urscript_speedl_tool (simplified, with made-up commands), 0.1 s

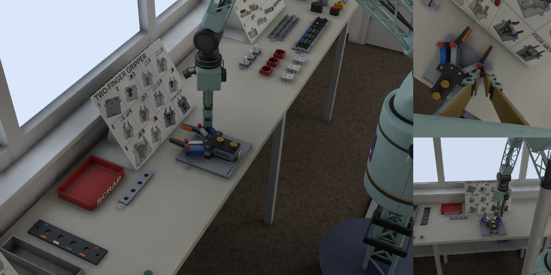R 7 1227 1547, 0 100 0, -4 0 100, 14. Base. Camera 2105, 0 65 76, 100 0 0

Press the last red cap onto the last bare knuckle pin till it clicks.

speedl(in_tool([-0.003, 0.000, -0.035, 0.00, 0.00, 0.00]), a=5)
rq_move(255)
set_base([0.000, 0.000, 0.00])
